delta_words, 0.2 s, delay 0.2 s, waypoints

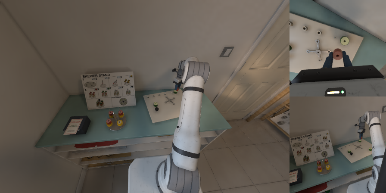R 306 566 711, 1 100 1, 80 -1 60, 30. Base. Camera 671, 0 69 73, 100 0 0

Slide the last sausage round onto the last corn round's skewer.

R left 91 up 17 near 63 tipaway 0 close 29 B500500500
